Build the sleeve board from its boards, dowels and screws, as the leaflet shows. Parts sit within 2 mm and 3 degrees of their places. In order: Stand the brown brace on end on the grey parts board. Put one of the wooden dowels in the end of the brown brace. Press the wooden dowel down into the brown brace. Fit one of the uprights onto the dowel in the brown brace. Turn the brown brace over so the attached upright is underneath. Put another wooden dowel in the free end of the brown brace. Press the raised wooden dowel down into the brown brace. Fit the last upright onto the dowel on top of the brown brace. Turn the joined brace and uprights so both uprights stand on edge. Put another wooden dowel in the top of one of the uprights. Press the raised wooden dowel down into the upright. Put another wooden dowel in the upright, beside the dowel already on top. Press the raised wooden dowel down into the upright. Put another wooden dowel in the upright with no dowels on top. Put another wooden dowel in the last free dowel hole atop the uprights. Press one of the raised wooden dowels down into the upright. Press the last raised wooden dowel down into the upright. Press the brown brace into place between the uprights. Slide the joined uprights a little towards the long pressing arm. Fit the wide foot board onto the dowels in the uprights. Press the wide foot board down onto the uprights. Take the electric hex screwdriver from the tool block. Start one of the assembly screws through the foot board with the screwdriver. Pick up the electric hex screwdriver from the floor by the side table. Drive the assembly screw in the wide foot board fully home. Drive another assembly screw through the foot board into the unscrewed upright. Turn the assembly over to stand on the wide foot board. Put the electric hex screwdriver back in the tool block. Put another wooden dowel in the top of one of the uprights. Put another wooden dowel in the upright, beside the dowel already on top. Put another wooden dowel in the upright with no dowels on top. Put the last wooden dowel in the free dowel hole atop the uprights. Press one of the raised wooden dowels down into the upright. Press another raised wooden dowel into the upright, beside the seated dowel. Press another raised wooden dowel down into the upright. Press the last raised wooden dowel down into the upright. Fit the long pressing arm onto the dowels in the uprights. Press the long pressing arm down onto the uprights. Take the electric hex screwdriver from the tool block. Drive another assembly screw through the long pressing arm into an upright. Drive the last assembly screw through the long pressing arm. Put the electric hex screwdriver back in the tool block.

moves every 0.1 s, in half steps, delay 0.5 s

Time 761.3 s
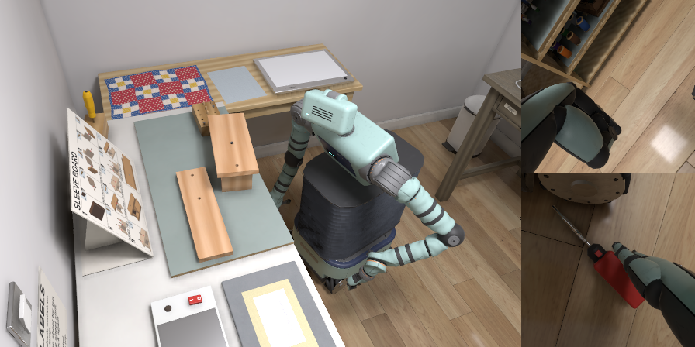C545 R537946616516567572483574435024t547587563i522620582m503627589e552829606 L613884470531595508592468521000t518463568i515461604m505463562e684793472

R502496511m500502497
R501496509m501501497
R502494508m501501498
R502494508m500500498
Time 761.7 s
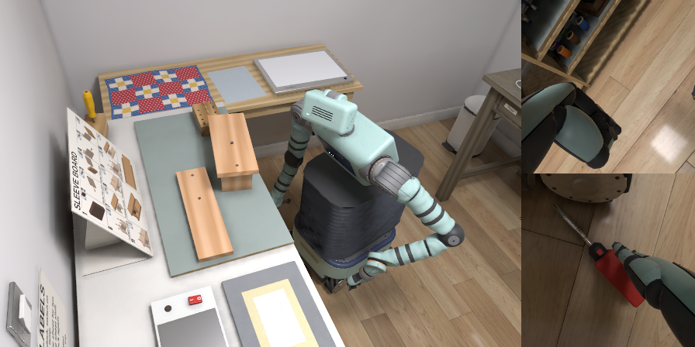C545 R537946617516567572483574435024t547587563i522620582m503628587e552829607 L613884470531595508592468521000t518463568i515461604m505463562e684793472

R502494508m500500498
R502492508m500497501
R502492508m500500498
R502494508m501498499
